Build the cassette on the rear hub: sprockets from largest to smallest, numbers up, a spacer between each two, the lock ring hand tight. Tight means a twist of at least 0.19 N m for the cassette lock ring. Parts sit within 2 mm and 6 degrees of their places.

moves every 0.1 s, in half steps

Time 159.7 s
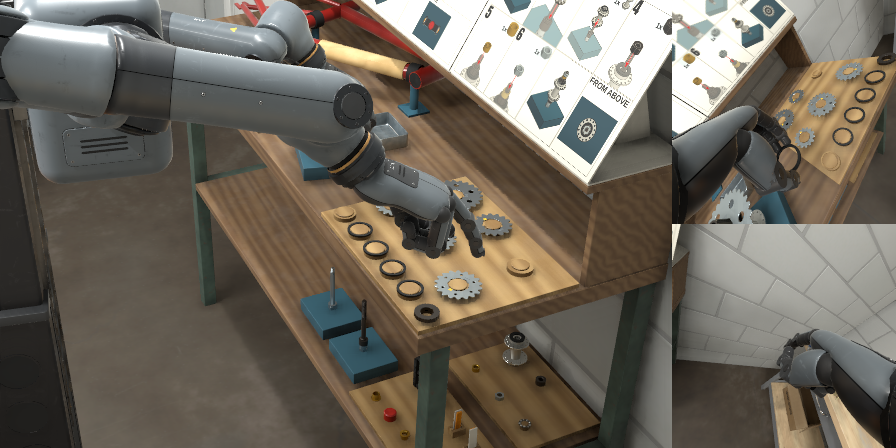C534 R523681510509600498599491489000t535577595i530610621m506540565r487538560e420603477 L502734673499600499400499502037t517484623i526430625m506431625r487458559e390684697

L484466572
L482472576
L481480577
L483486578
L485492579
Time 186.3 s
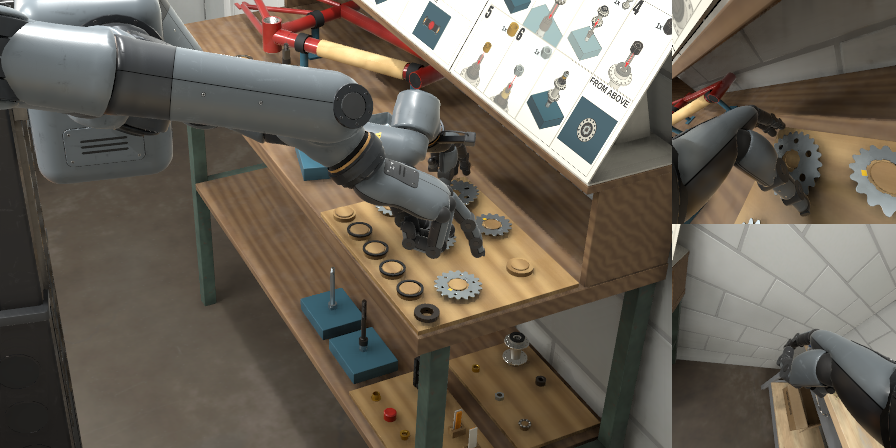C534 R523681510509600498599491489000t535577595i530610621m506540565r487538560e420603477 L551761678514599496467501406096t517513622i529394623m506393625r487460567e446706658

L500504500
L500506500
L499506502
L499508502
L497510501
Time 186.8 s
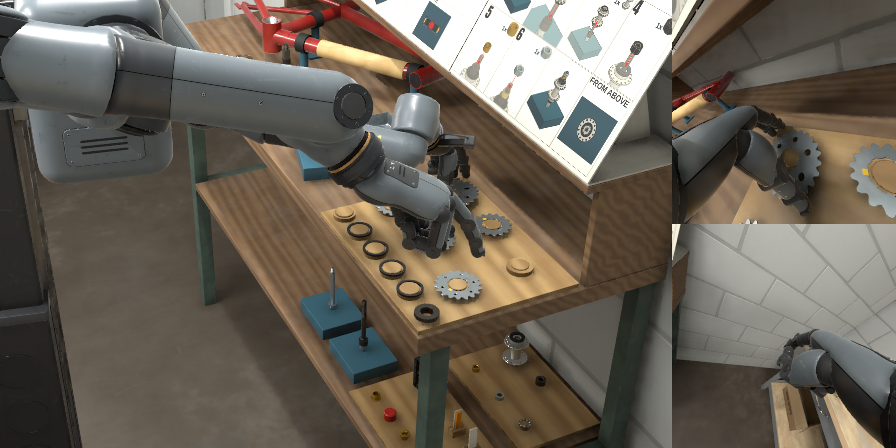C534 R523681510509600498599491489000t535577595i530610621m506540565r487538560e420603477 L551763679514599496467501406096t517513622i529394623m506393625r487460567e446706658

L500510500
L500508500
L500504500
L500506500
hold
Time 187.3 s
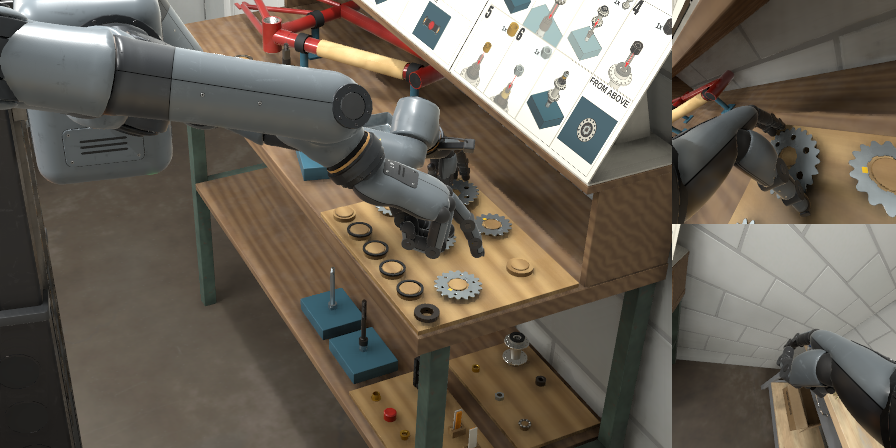C534 R523681510509600498599491489000t535577595i530610621m506540565r487538560e420603477 L551764678515599497467502406096t517513622i529394623m506393625r487460567e446706658

hold
Lt501500500
hold
hold
Lt500496502i499506502m500503500
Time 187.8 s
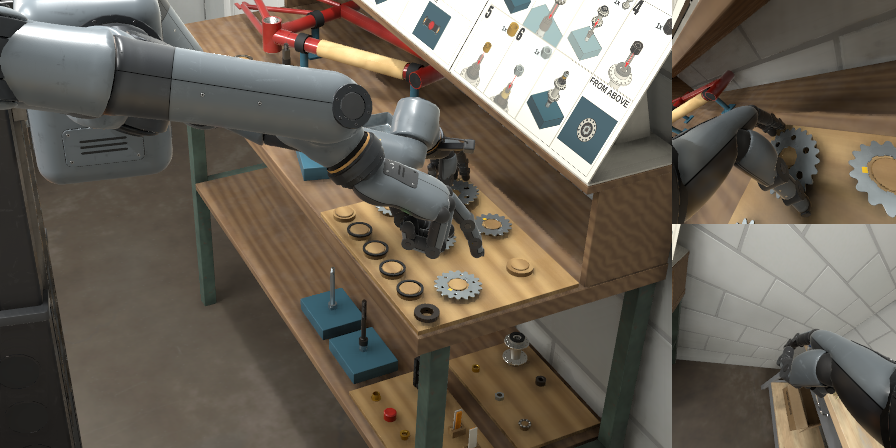C534 R523681510509600498599491489000t535577595i530610621m506540565r487538560e420603477 L551764678515599497467502406096t517514621i529394623m506393625r487460567e446706658

Li499509502m500505500
Li499508501
Lt499500500i500499500m500506500
Lt500501500m500506501
Lm500507501
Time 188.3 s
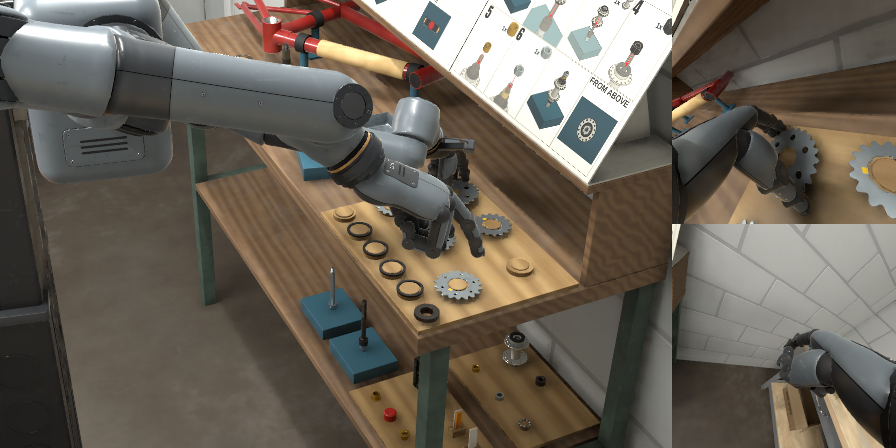C534 R523681510509600498599491489000t535577595i530610621m506540565r487538560e420603477 L551764679515599497467502406096t517513622i529398625m506397624r487460567e446706658

Lm500507501
hold
Lm500506500
hold
Lm500501500
Lt500491503i500502501m500503501r500500499
Lt500485504i500505502m500507501r500500497
Lt500481504i500508502m500510501
Lt500483504m500511501r500500497
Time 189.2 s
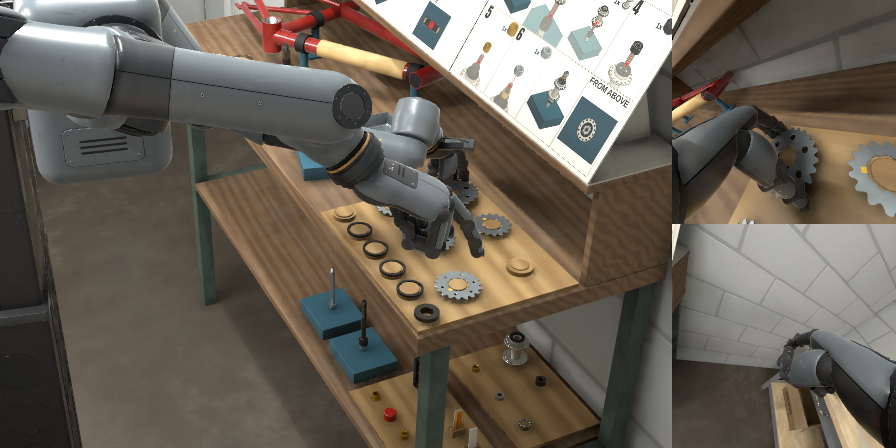C534 R523681510509600498599491489000t535577595i530610621m506540565r487538560e420603477 L551764678515599497467502406093t517510623i528400625m506400624r487460564e446706658

L499504502m500511501r500500497
L500502500r500500497
L500502500r500500497
hold
L498502499r500499497
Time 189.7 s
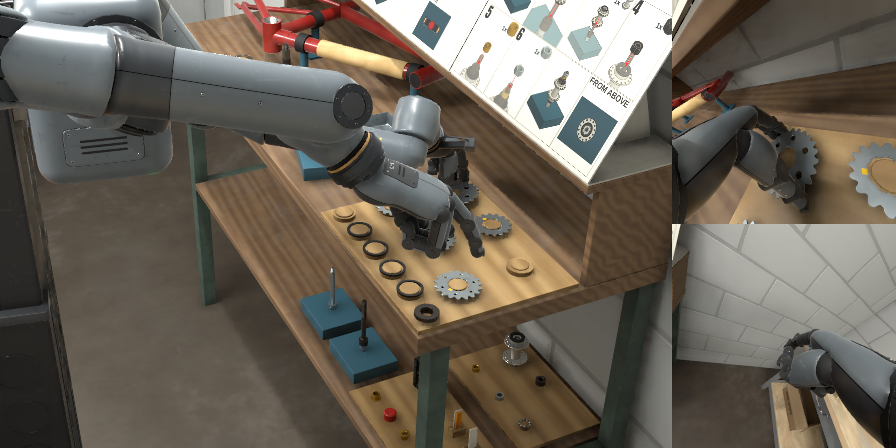C534 R523681510509600498599491489000t535577595i530610621m506540565r487538560e420603477 L551763679515599497467502406093t517510623i528401626m506401625r487460560e446706658

hold
hold
L499506502t500486502r500499498
hold
hold
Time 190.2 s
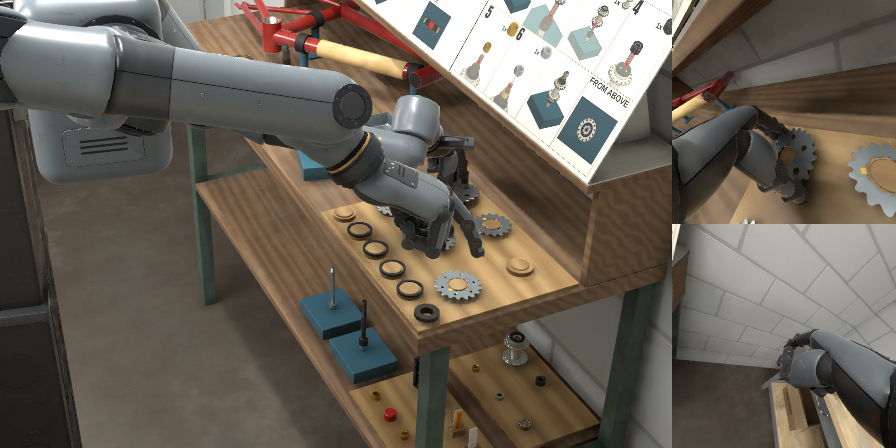C534 R523681510509600498599491489000t535577595i530610621m506540565r487538560e420603477 L551763678515599497467502406084t516504624i528405627m506402625r487458557e446706658

Li500503500m500511499r500499500
hold
Lt500490502m500510499
L499506502497500501500t500491502i500499499m500507500
Lt500492502i501498499
Lm500508500
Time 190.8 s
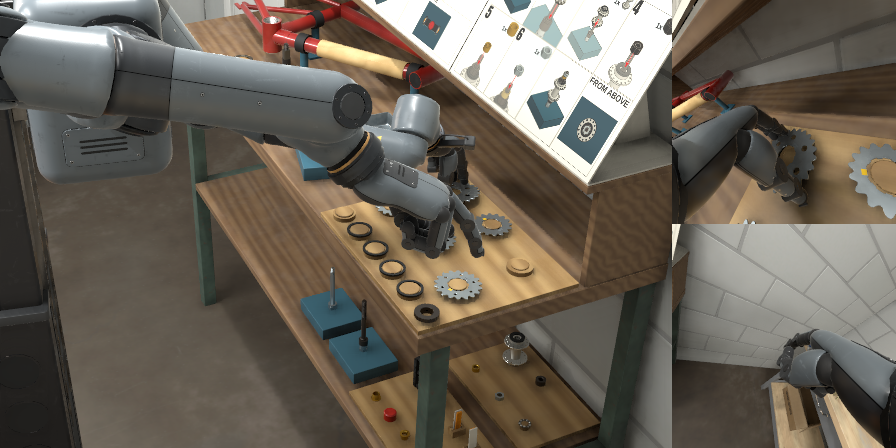C534 R523681510509600498599491489000t535577595i530610621m506540565r487538560e420603477 L551763678515599496467501406085t516505624i528406627m506402625r486457557e446706658

L500506500t500488502m500509500
L504508500t500486502i500500499m500510499e506496507
L507508499
L506506501497500501500t501487502m500511499e509492509
L504506500t502489502m500509500
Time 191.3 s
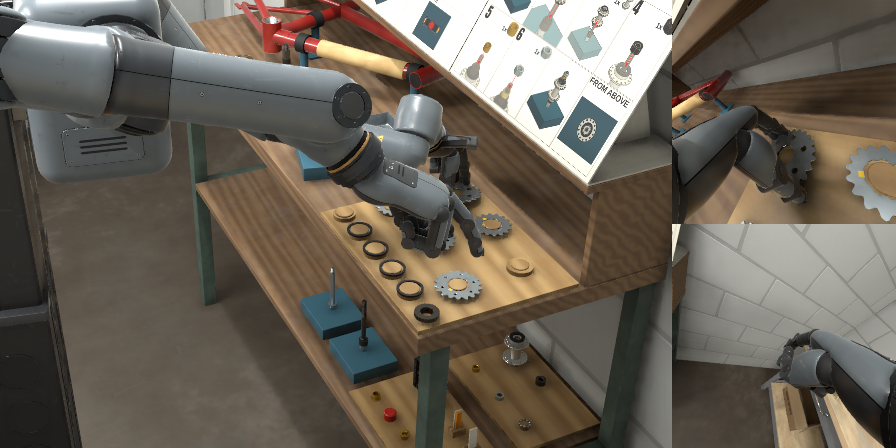C534 R523681510509600498599491489000t535577595i530610621m506540565r487538560e420603477 L552763678515599495467500406083t516504624i528407627m506402625r486457557e447705659

L502506501499500502500t502491502i501498499m500508500
Lt501492502m500507500
Lt500493501m500508500
Lt500490502m500510500
L498502499t500488502i501499499m500511500
L499500497t500489502i501499499
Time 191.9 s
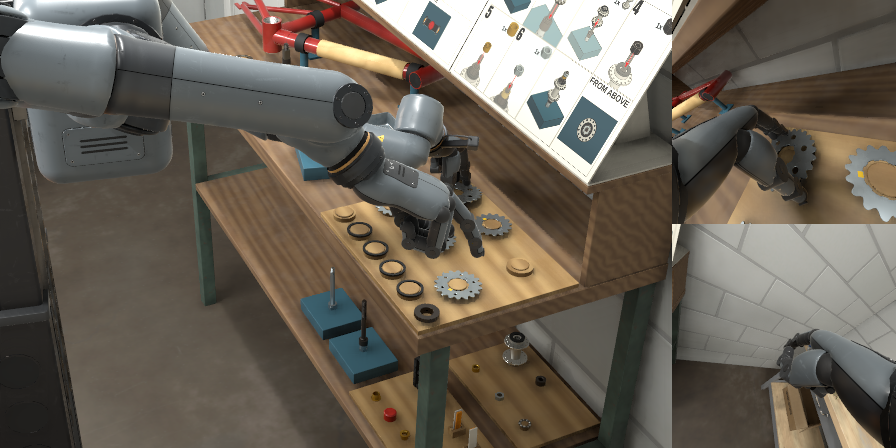C534 R523681510509600498599491489000t535577595i530610621m506540565r487538560e420603477 L552763678514599495467500406083t517504624i528407627m506401625r486457557e448705659

L499496497t500489502i501499499m500512500
L498492495t500491502m500510500
L498486495t500497501i500499500m500504500
L498480495t500499500m500501500
L498474495t500504499i501489497m500500499r500503510
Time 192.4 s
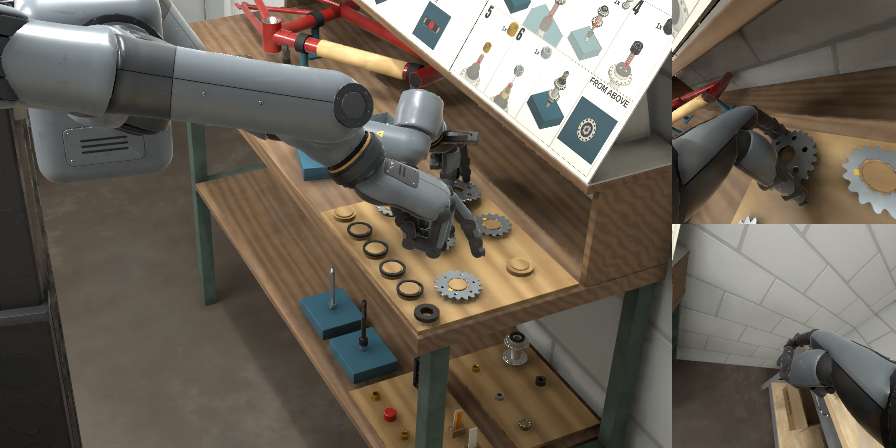C534 R523681510509600498599491489000t535577595i530610621m506540565r487538560e420603477 L552760677514599495467500406084t517504624i528407627m506400625r486457557e447705659

L497472492t500499500i501492498m500503500r500503509
L497480492499506502500t500502499m500499500
L497492492499512502500t500499499m500500501r500500503
L493494492501518503500t501500500i500496499m500501500r500500501
L492492489500526504500t500495502i500499500m500505500r500500499
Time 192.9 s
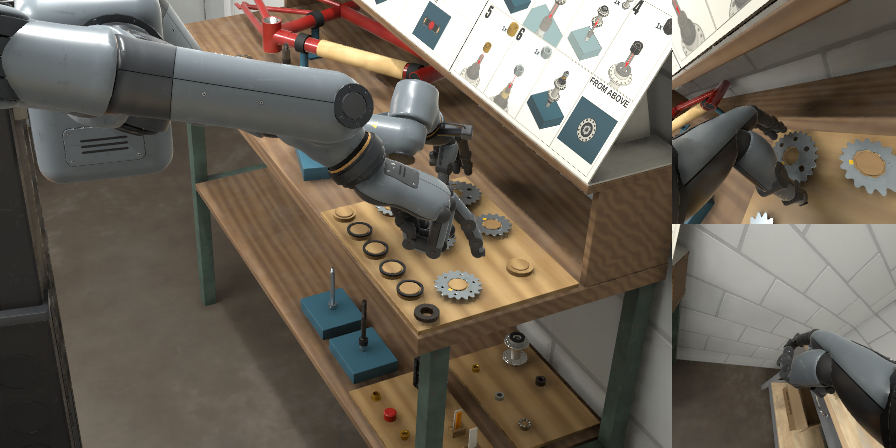C534 R523681510509600498599491489000t535577595i530610621m506540565r487538560e420603477 L550756674512599494457499410087t517505624i528400626m506402625r487460566e444706661

L493490488500530504500t500498500i500501499m500502500r500500501
L491490487500532504500t500497499m500502500r500500501
L492492489497534505500t500499499i500502499e482500529
L494494490497536505500t500497500i500503500m500503500
L493496492499536506500t500498500i500504500
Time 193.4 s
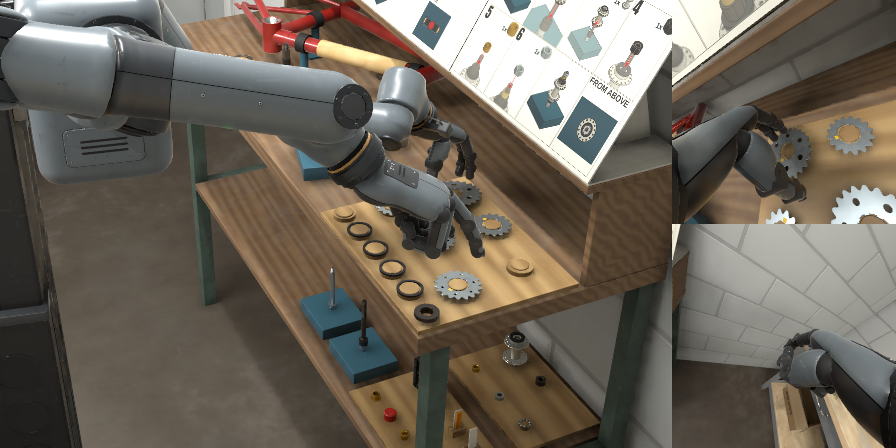C534 R523681510509600498599491489000t535577595i530610621m506540565r487538560e420603477 L548754671504599490430496428079t517500624i528404625m506406625r487460567e439706667

L494496493499534506500t500497500i500501500m500501500
L496494494498534508500t500492501i500502501m500503500r500500498
L495494496498534508500t500497500i500503500m500504500r500500499
L496494494498534508500r500499500
L494498495500534509500t500499499i500501499m500504500r500500501
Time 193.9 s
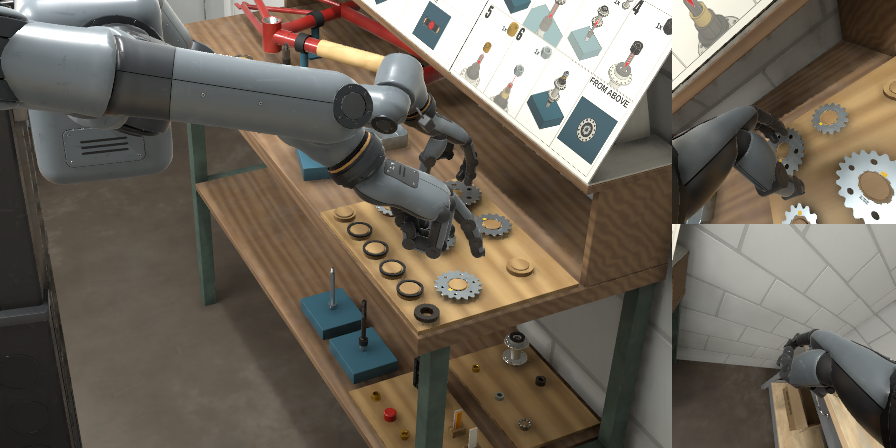C534 R523681510509600498599491489000t535577595i530610621m506540565r487538560e420603477 L546752670493599490412490454069t517495624i528409625m506410625r487460566e438704673

L495496496500534509500i500503500
L498496495500534509500t500497500i500504500m500503500
L498498495500534509500i500504500m500502500
L498498495500534509500t499497500i500504500m500503500
L498498495500534509500t499500500i500499500m500501500
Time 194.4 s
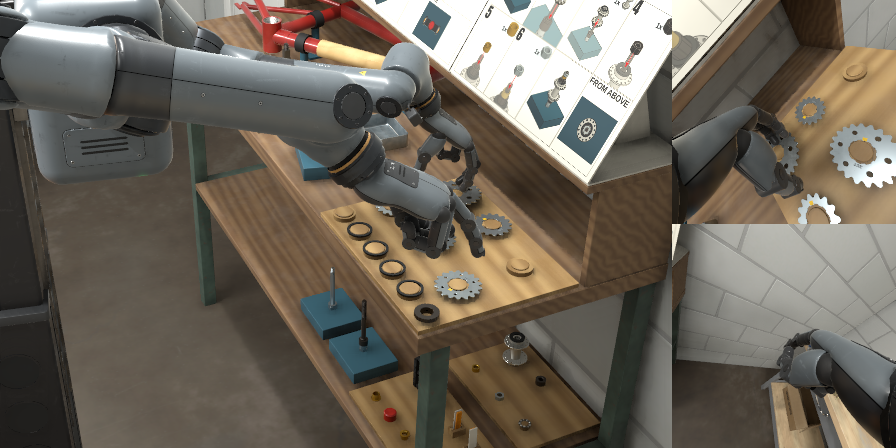C534 R523681510509600498599491489000t535577595i530610621m506540565r487538560e420603477 L545752668483598496403482485061t517492624i527414625m506415625r487460567e440700678

L499498493500534509500t500495500i500501500m500503500r500500499
L500500496500534509500t500499500m500502500r500499500
L500498496500534509500t500496500i500504500m500504500r500499500
L500500496501534507500t500498500i500504500r500500501
L502500496501534507500t500497500i500504500m500503500
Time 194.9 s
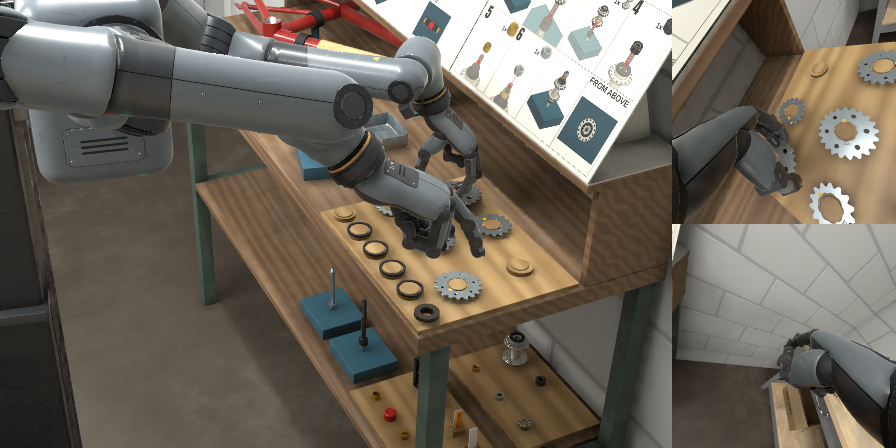C534 R523681510509600498599491489000t535577595i530610621m506540565r487538560e420603477 L545752667475597503404475514055t517488624i527416625m506418625r487459567e445696682

L501500498500534509500t500499500i500500499m500501500
L504498497501534507500t500495500i500502500m500503500r500500499
L504500497503534508500t500499500m500502500
L502502496503534508500t500499500
L503502495504534506500t500494499i500504500m500504499r500500499
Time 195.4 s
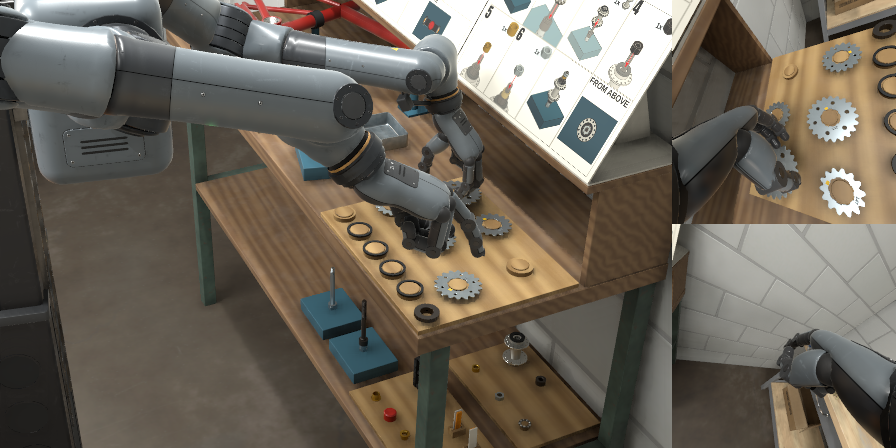C534 R523681510509600498599491489000t535577595i530610621m506540565r487538560e420603477 L545752667471595514416468543049t517485624i527419625m506421625r487460566e452691682

L503502495504534506500t500497500i500504500m500503500r500500501
L503500495506534507500t500498500i500502500m500502500r500500501
L504500497506534507500t500494499i500504499m500504499r500500498
L504502497506534507500t500501500i500501500m500501500r500501500
L504502497506534505500t500496500i500503500m500503500r500500499
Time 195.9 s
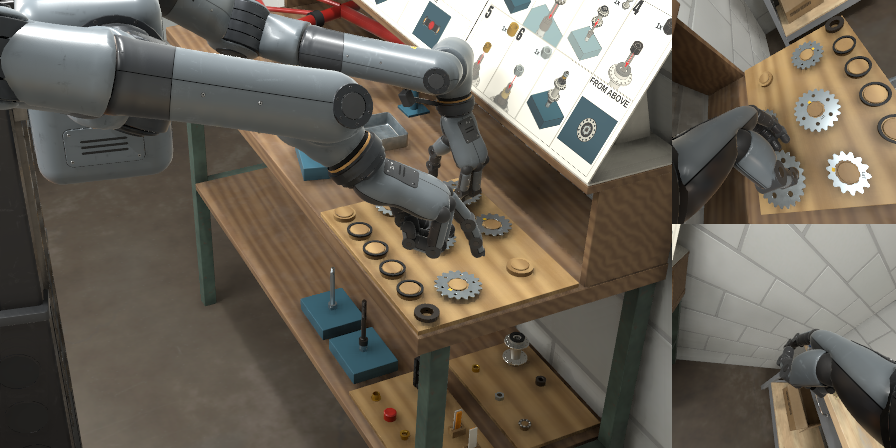C534 R523681510509600498599491489000t535577595i530610621m506540565r487538560e420603477 L546752666472592528436460566038t517479623i526424624m506426624r487460565e459687680

L502502496506534505500t500501501i500501501m500500501r500500501
L502502496505532504500t500498500i500501500m500501500
L502502496505534503500t500501500i500502500r500500501
L502502496507534503500t500499500m500501500
L504502497507534503500t500497500i500503500m500502500
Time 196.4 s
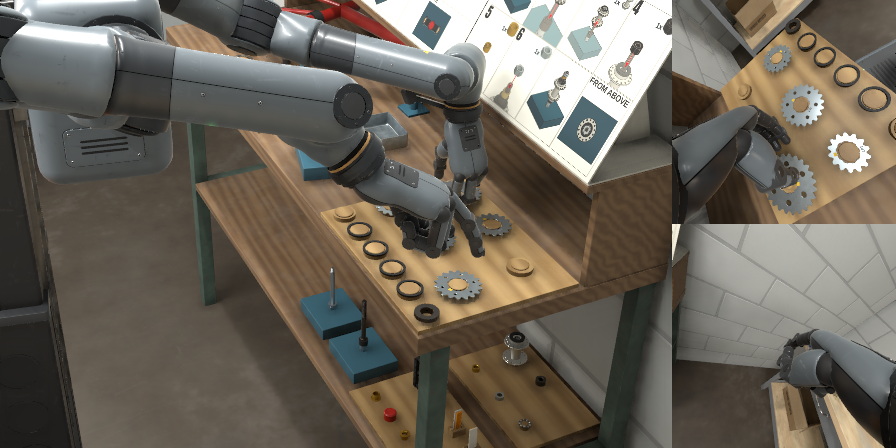C534 R523681510509600498599491489000t535577595i530610621m506540565r487538560e420603477 L547753666481588543465453581035t517479623i526427625m506427625r487460567e464684678

L505502498507534503500t500499500m500501500
L510504498505534503500
L512504499506534501500
L513506502506534501500
L511508501506534501500
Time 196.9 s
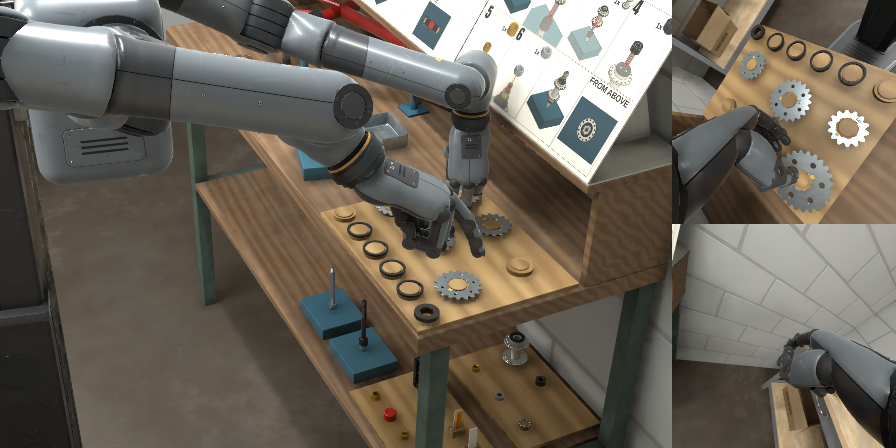C534 R523681510509600498599491489000t535577595i530610621m506540565r487538560e420603477 L550754666495585552493448585033t517478623i526428625m506428625r487460567e469681674

L509510500506530501500t500499500
L504512502509524500500
L499516502507518499500
L496520505504514500500
L496514505503508499500
